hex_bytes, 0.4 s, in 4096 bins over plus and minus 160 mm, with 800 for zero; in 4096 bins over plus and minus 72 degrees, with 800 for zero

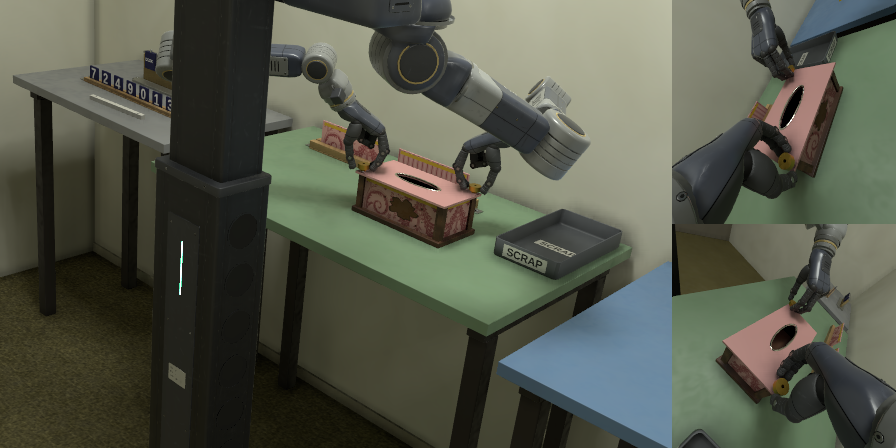R 356 653 1806, 1 100 -1, -87 1 49, 27, tips 16 27 124, 23 68 125, 7 69 125, -10 41 57, -22 41 51. L 123 653 1876, -1 100 1, -99 -1 -14, 28, tips 15 -25 125, 24 -68 125, 6 -69 125, -11 -43 56, -22 -42 51. Base. Camera 764, 4 39 92, 100 -10 0

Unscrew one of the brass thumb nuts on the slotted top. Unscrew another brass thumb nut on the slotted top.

7FB7FB7FB804800C14AE97F17EC80080080C80180080C7FF8007FC82C8067ED8387FA7FF8008057FEC08AB17FF80D7FF8007F080080080080080682084F802818854800800800
